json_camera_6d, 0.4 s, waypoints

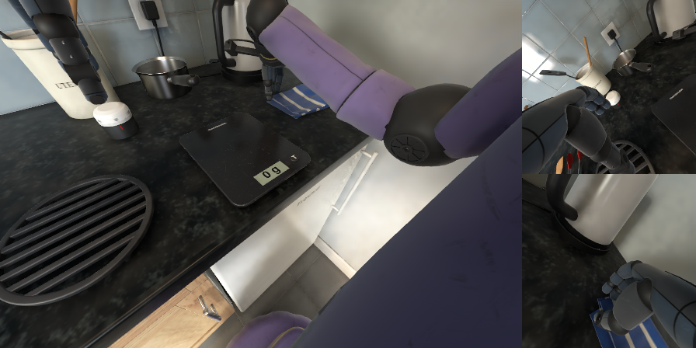R 31 -228 505, 3 61 79, 32 -75 57, 30, tips 17 18 105, 26 63 106, 7 63 106. L -179 -103 187, 0 67 74, 64 57 -51, 83, tips 17 11 104, 26 -92 107, 7 -92 107. Head -40 48. Camera 248, 0 -67 -74
{"right": {"position": [0.031, -0.228, 0.505], "rotation": [-0.947, -0.239, 0.216, 0.321, -0.755, 0.572], "gripper": 0.030, "thumb": [0.017, 0.018, 0.105], "index": [0.026, 0.063, 0.106], "middle": [0.007, 0.063, 0.106]}, "left": {"position": [-0.179, -0.103, 0.187], "rotation": [0.767, -0.476, 0.431, 0.642, 0.570, -0.513], "gripper": 0.083, "thumb": [0.017, 0.011, 0.104], "index": [0.026, -0.092, 0.107], "middle": [0.007, -0.092, 0.107]}, "head": [-0.697, 0.836]}

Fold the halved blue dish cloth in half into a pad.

{"right": {"position": [0.031, -0.225, 0.507], "rotation": [-0.946, -0.239, 0.217, 0.322, -0.754, 0.573], "gripper": 0.032, "thumb": [0.017, 0.017, 0.105], "index": [0.026, 0.064, 0.106], "middle": [0.007, 0.064, 0.106]}, "left": {"position": [-0.180, -0.103, 0.187], "rotation": [0.767, -0.476, 0.430, 0.642, 0.571, -0.512], "gripper": 0.083, "thumb": [0.017, 0.011, 0.104], "index": [0.026, -0.092, 0.107], "middle": [0.007, -0.092, 0.107]}, "head": [-0.696, 0.837]}
